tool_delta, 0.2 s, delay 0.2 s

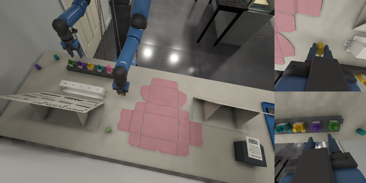R -381 699 611, 2 100 0, -100 2 5, 50. L -57 764 362, 1 100 0, -98 1 18, 28. Base. Camera 827, 5 90 44, 100 -6 0

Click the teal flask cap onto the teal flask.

R470616526499500508500 L500500500500500500491 B500500500
